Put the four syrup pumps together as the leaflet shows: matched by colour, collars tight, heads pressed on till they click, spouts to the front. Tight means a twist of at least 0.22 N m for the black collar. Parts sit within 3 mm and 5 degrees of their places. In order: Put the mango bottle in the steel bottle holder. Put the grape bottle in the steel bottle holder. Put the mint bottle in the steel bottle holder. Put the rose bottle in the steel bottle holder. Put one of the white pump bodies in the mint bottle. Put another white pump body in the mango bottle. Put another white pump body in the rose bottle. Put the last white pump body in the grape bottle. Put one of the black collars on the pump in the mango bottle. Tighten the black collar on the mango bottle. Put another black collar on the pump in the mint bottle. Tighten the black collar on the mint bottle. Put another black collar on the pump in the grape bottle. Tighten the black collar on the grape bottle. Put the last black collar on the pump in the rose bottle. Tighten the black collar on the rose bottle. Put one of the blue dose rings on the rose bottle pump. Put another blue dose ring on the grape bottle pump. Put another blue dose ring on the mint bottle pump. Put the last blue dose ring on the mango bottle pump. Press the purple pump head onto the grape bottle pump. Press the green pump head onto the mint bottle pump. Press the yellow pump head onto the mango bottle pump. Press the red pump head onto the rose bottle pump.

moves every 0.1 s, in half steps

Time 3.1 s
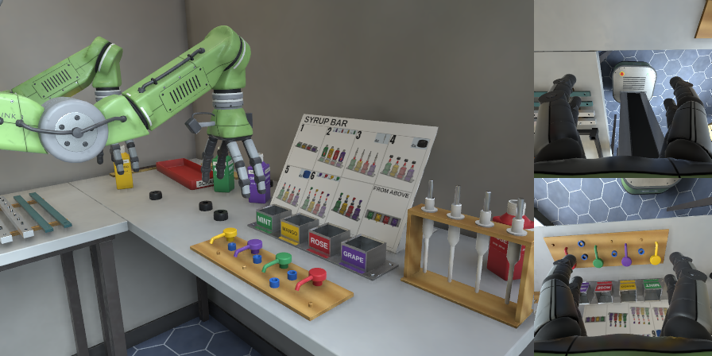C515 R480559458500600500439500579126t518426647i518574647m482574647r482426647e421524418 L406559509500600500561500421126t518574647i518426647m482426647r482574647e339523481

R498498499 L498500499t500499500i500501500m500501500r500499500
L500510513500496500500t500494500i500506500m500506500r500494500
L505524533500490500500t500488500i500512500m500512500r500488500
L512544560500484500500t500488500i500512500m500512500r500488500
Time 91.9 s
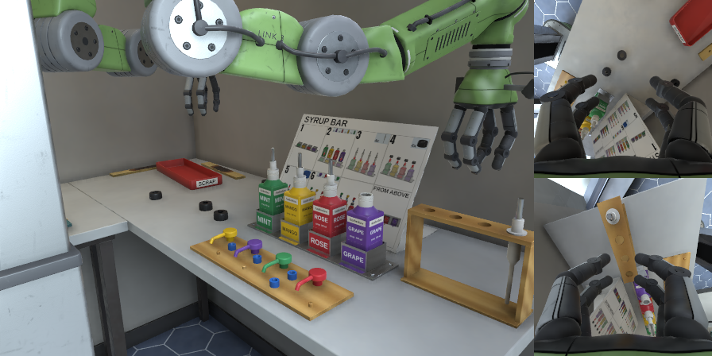C515 R587543419499600501409500459033t519475647i518524646m482525647r482476646e516500394 L456531551500600500526500597073t518545646i518455646m482455646r482544647e427494484

R564514438499520498500
R543518459499514498500
R518520480
R504520495
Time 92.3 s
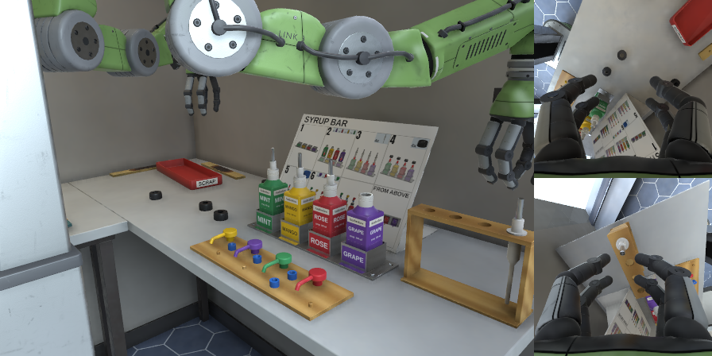C515 R595547411499600500406499467033t519475647i518524646m482525647r482476646e523500391 L456531551500600500526500597073t518545646i518455646m482455646r482544647e427494484

R498514499
R498506501
hold
hold
hold
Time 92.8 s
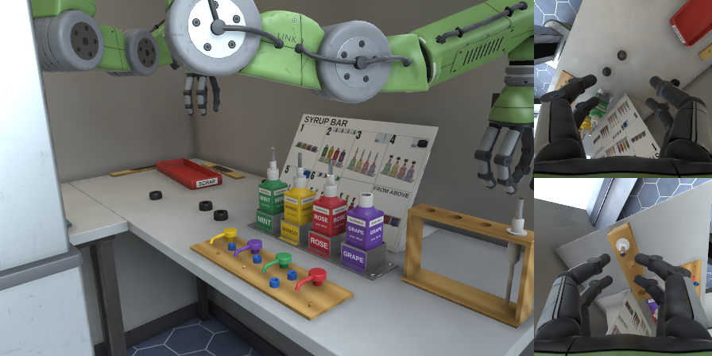C515 R595549411500600500406500467033t519475647i518524646m482525647r482476646e522502391 L456531551500600500526500597073t518545646i518455646m482455646r482544647e427494484

hold
hold
R496498499
hold
R496498499
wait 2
R496512499500490500500
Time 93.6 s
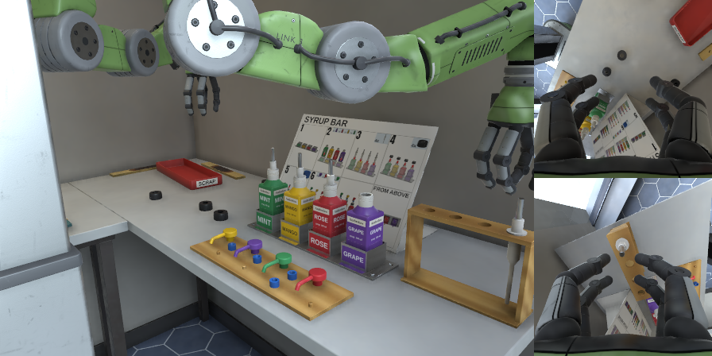C515 R595549411500600500406500466033t519475647i518524646m482525647r482476646e522502391 L456531551500600500526500597073t518545646i518455646m482455646r482544647e427494484

R494526498500480500500
R494544498500484500500
R498556499
R498552499
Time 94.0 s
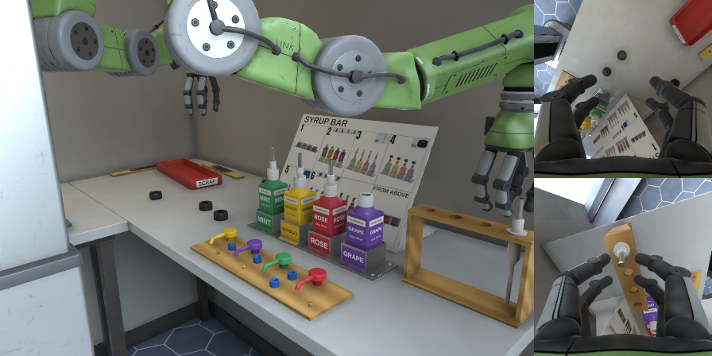C515 R594560411499600500410499457033t519475647i518524646m482525647r482476646e521506391 L456531551500600500526500597073t518545646i518455646m482455646r482544647e427494484

R498538499
R498520499
hold
hold
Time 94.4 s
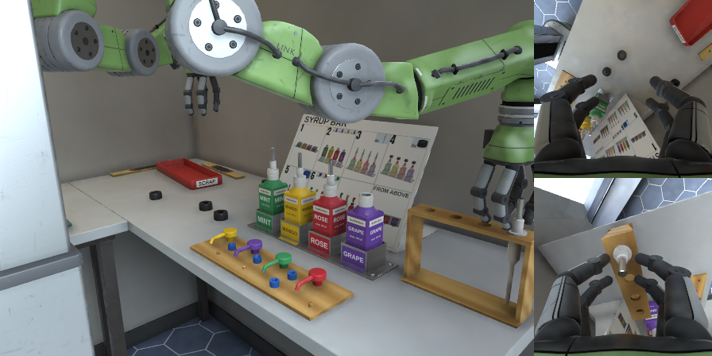C515 R595564411500600500409500458033t519475647i518524646m482525647r482476646e520508391 L456531551500600500526500597073t518545646i518455646m482455646r482544647e427494484

hold
Rt500506500i500495501m500494500r500505501 L473498507500492500500
R499500498t500512500i500490501m500489500r500510501 L447496516500484500500
R496502499t500513500i500489500m500488500r500511500 L439494517500482500500
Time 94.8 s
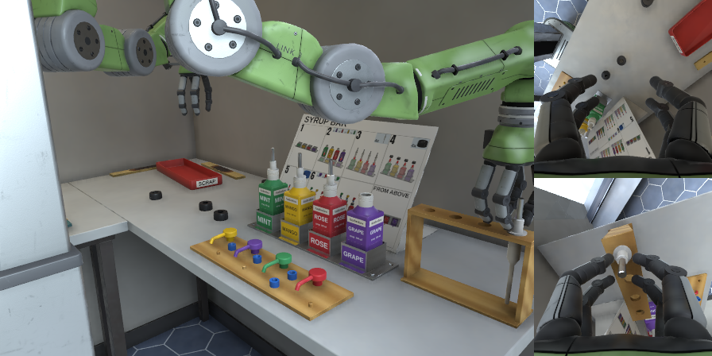C515 R595564411500600500409500458020t519483647i518519647m482519647r482481647e520508391 L449531554500600500519500598073t518545646i518455646m482455646r482544647e426494485

R496502499t500504499i500495499m500495499r500505499 L445494515500486500500
Rt500512495i500482493m500483493r500518493 L466496509500492500500
R499496498t500520489i500472485m500473485r500528485
R499472498t500526486i500465479m500467480r500533480
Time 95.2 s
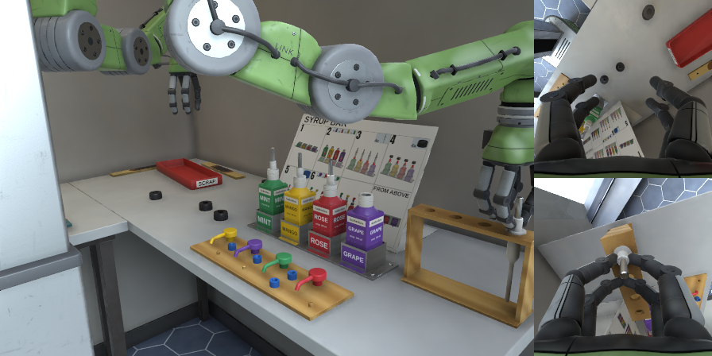C515 R594563411500600500409500458010t519487646i518513646m482505642r482495642e520508391 L444530556500600500514500599073t518545646i518455646m482455646r482544647e424494486

R499444498t500526485i500465478r500526483
R498424499t499526486i500465479m500474484
R498414499t499525486r500525484
R498408499m500475485 L496498499
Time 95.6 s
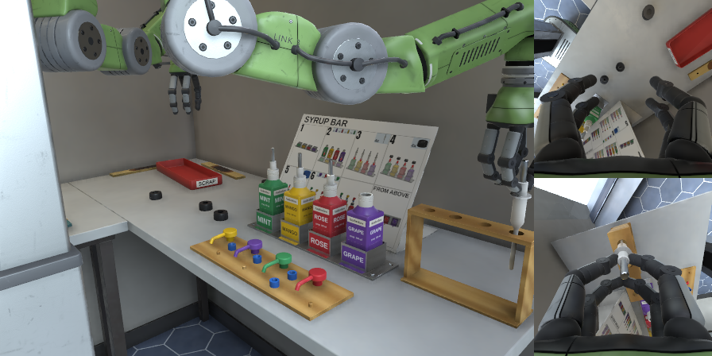C515 R594549411500600500409500458009t518488645i518514645m482505642r482495642e521502391 L444530555500600500514500599073t518545646i518455646m482455646r482544647e424494485

R498408499
R498416499
R497432503499498502500t501524487i500466480m500476485r500525485
R486452519499492502500
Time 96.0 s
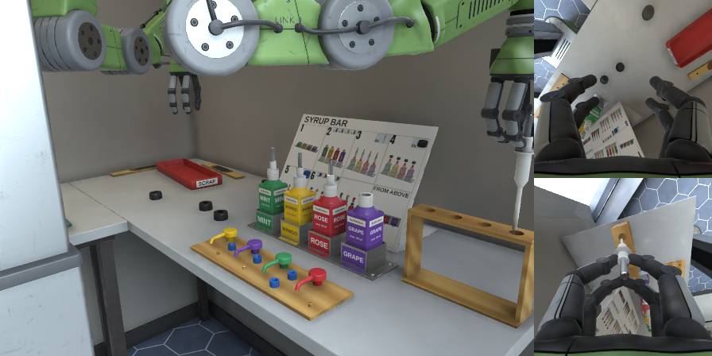C515 R594530412500600500410500457009t519488645i518513645m482505642r482495642e523492392 L444530555500600500514500599073t518545646i518455646m482455646r482544647e424494486

R469468541500486500500
R451476567500478500500t500523488i500467481m500477486r500524485
R439478586500472500500
R433480595500468500500
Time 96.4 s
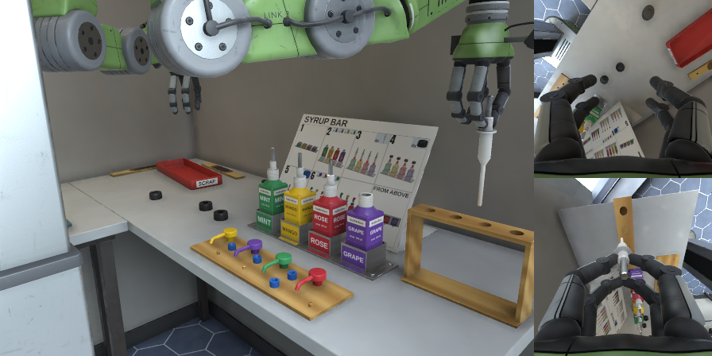C515 R583525428501600500419501441009t519488646i518513645m482505642r482495642e517488396 L444530555500600500514500599073t518545646i518455646m482455646r482544647e424494485

R432480597501466502500
R433482595501466502500i500468482r500523486
R431484592502466501500
R428484589502464501500
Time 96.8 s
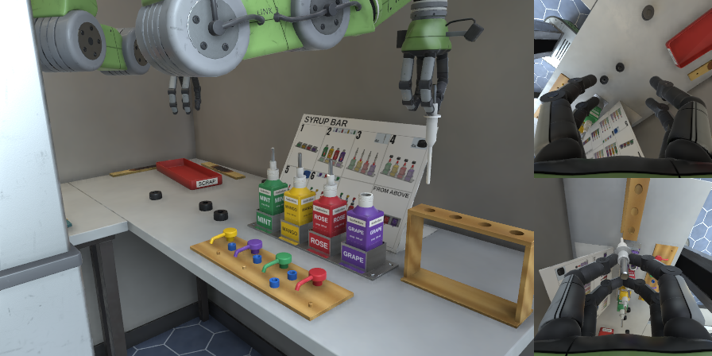C515 R569522449501600500437500422009t519488645i518514646m482505642r482495643e511485404 L444530556500600500514500599073t518545646i518455646m482455646r482544647e424494486

R425482586499464502500
R424482582500468500500
R426484574502472501500
R442488556502478501500
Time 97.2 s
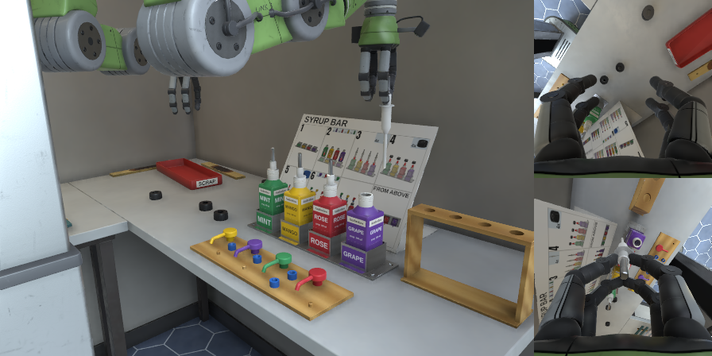C515 R553518467501600500457500410009t519488645i518514646m482505642r482495643e506482411 L443530556500600500514500599073t518545646i518455646m482455646r482544647e424494485

R458490538501484502500t499522488m500478487
R478494517501492502500
R495498503
R501500496502500501500
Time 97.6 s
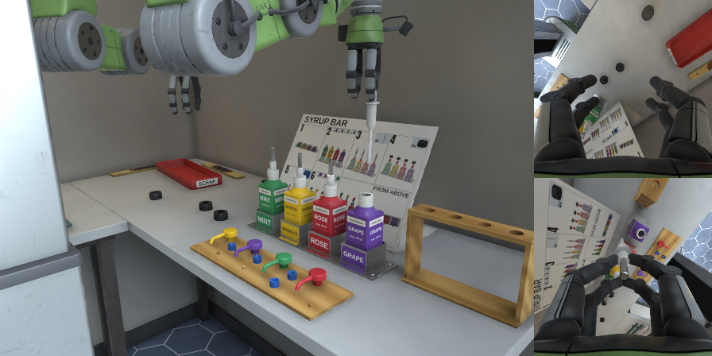C515 R549518471500600500462500408009t518488645i518513646m482505642r482495643e504481413 L443530556500600500514500599073t518545646i518455646m482455646r482544647e424494485

hold
B500500499
B501504492
B502512479
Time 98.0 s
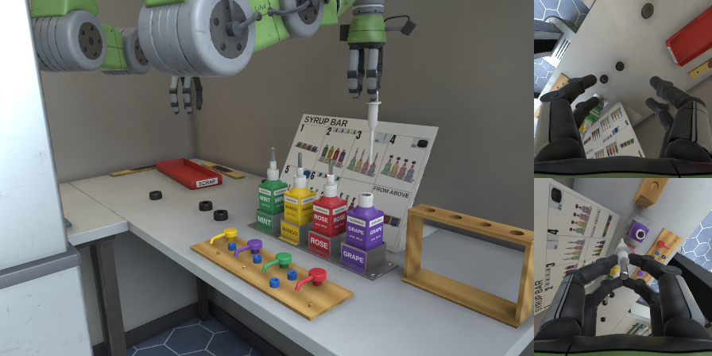C515 R550518469500600500460500408009t518488645i518513646m482505642r482495643e504481413 L446530556500600500515500599073t518545646i518455646m482455646r482544647e424494486

B503521464
B505529451
B507535441
B508539433
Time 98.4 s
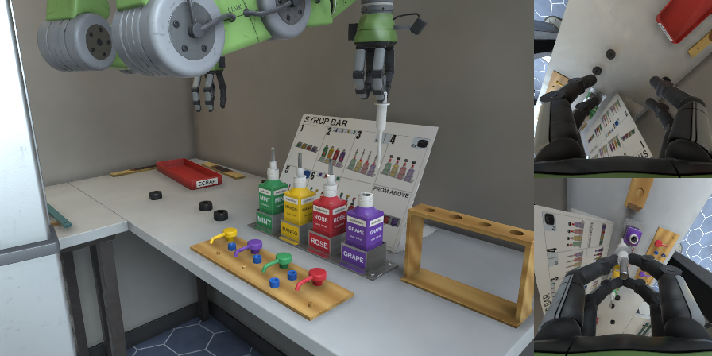C515 R552518463500600501449500414009t518488645i518513646m482505642r482495643e499481413 L460530563500600500528500596073t518545646i518455646m482455646r482544647e430494497

B508541429
B509541428
B509539430
B508536436
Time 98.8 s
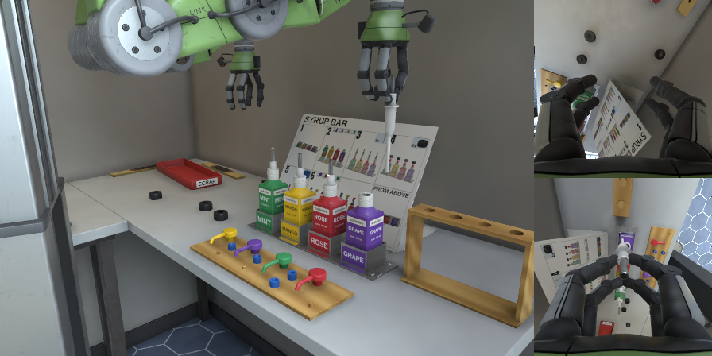C515 R554518452500600500430500429009t518488645i518513646m482505642r482495643e492481415 L488530571500600500550500586073t518545646i518455646m482455646r482544647e442493511

Rt501523488i499467481 B506531446
Ri499467481 B504524457
Ri499467481 B503516470
Ri499468481 B501508485
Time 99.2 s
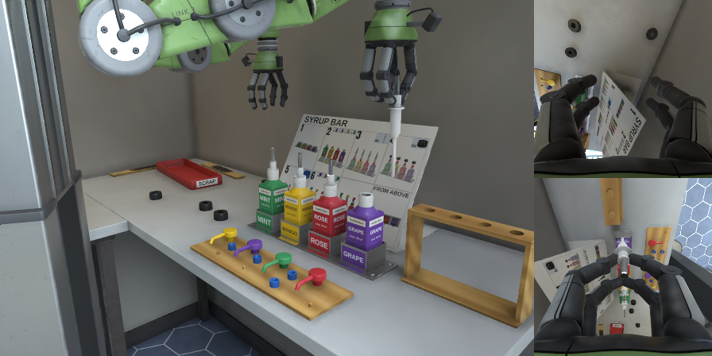C515 R554518446500600500422500438009t519488645i518513645m482505642r482495643e487481416 L503531571500600500560500580073t518545646i518455646m482455646r482544647e451493518

Ri499468482
hold
hold
hold
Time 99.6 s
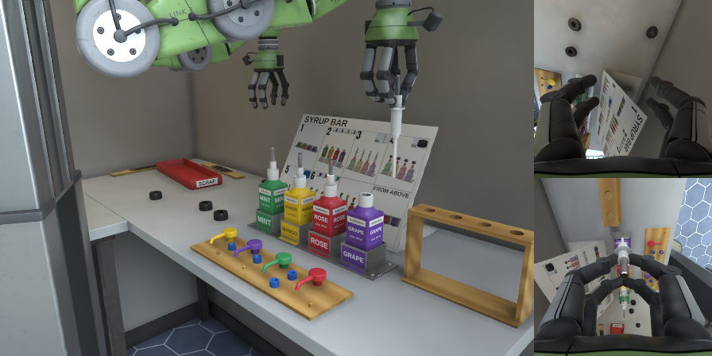C515 R554518445500600501422500438009t519488645i518514646m482505642r482495643e487481416 L503530570500600500560500580073t518545646i518455646m482455646r482544647e451493519

hold
R487504517500496500500
R473510534500492500500
R461516547500488500500
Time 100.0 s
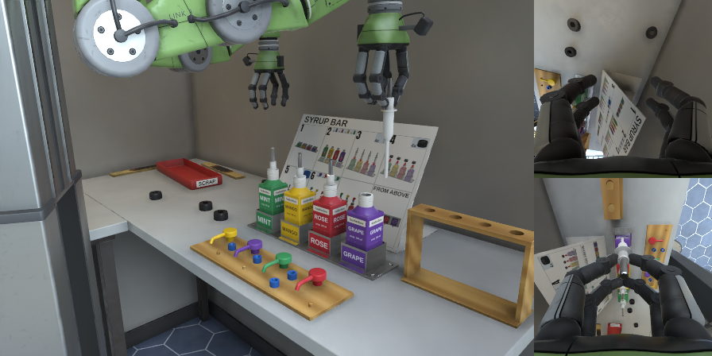C515 R551519450500600500424500435009t519488645i518514646m482505642r482495643e486482418 L503530571500600500560500580073t518545646i518455646m482455646r482544647e452494519

R458520552500484500500
R467524542500488500500
R478526525500494500500
R491520510
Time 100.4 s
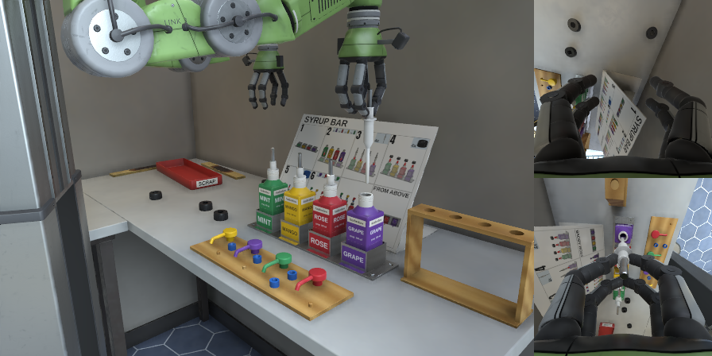C515 R545525459500600499430500429009t519488645i518514646m482505642r482495643e482487421 L503530571500600500560500580073t518545646i518455646m482455646r482544647e452494519

R498514501
R499510498
hold
hold
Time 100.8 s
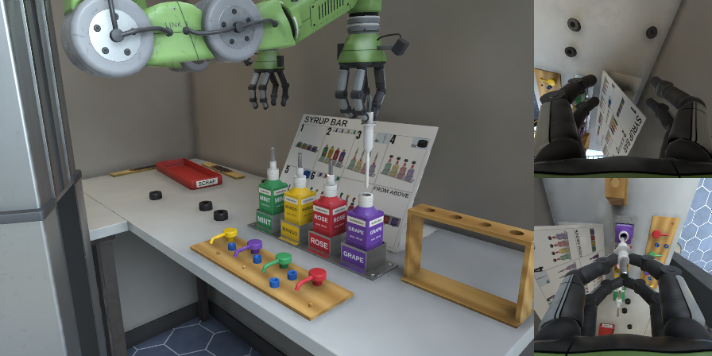C515 R545527459500600500429500429009t519488645i518514646m482505642r482495643e482488421 L503530571500600500560500580073t518545646i518455646m482455646r482544647e452494519

R497500497
hold
hold
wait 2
R499498496
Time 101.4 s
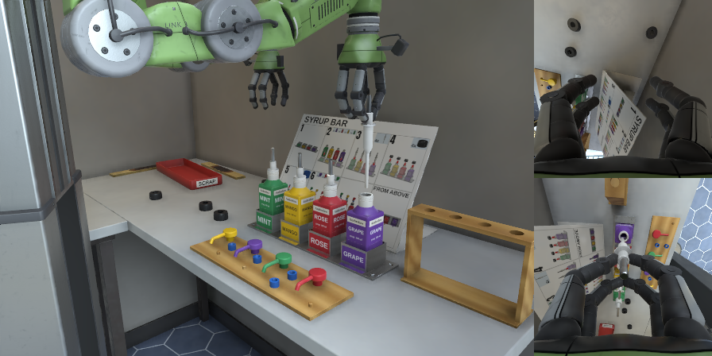C515 R545527459500600500429500429009t519488645i518514646m482505642r482495643e482489421 L503530571500600500560500580073t518545646i518455646m482455646r482544647e452494519

R498498493
hold
Rt499522489i499468482
hold
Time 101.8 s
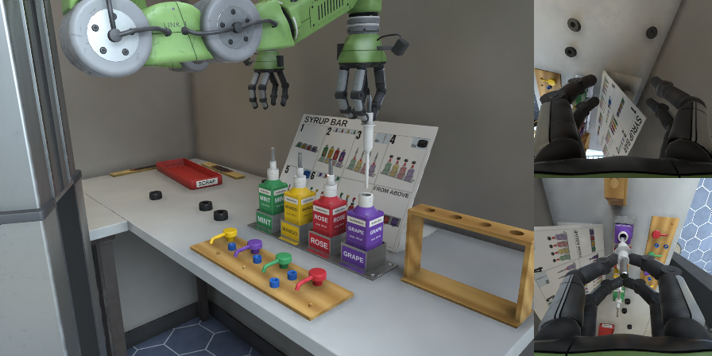C515 R545527458500600500429500429009t519488646i518513646m482505642r482495643e482489420 L503530571500600500560500580073t518545646i518455646m482455646r482544647e452494519

hold
R497514497
R495530494
R497546495i499469483r500522487e493526496
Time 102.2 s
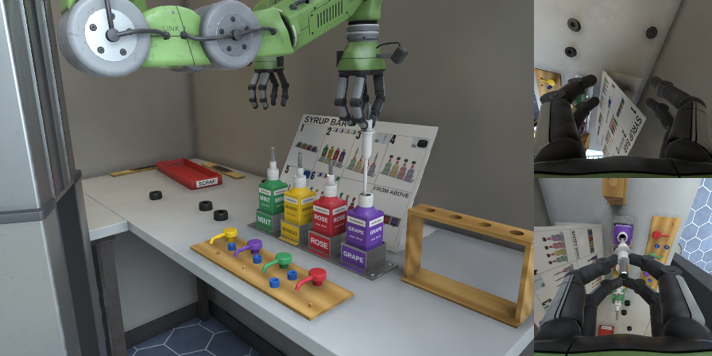C515 R544530458500600500429500429009t518488646i518513646m482505642r482495643e481491420 L503530571500600500560500580073t518545646i518455646m482455646r482544647e452494519

R499558498i499469483m500479488e495530496 Le502498501
R499568498t501521489i499469483
R501568498i499469483
R501560498
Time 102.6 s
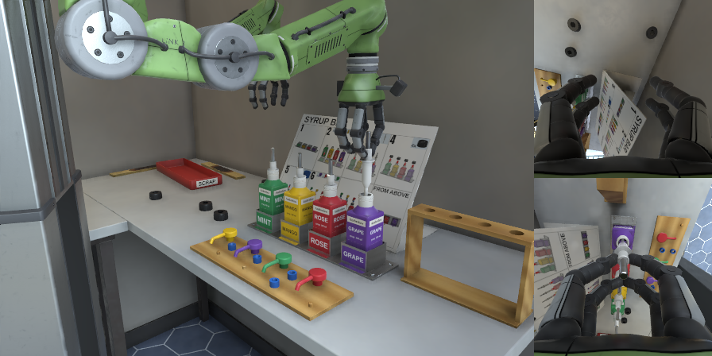C515 R545546458500600499429499429009t519488646i518513646m482505642r482495643e480499419 L503530571500600500560500580073t518545646i518455646m482455646r482544647e451493519

R499552498
R497550497
R497552497
R499548498
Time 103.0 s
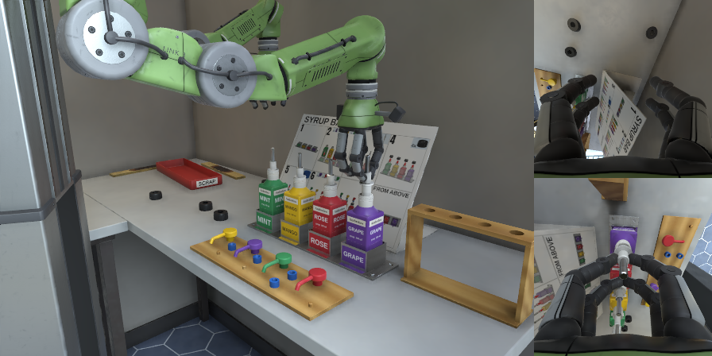C515 R545558458500600500429499429009t519488646i518513646m482505642r482495643e479505419 L503530571500600500560500580073t518545646i518455646m482455646r482544647e451493519

R499542498
R499524498
hold
R497500497
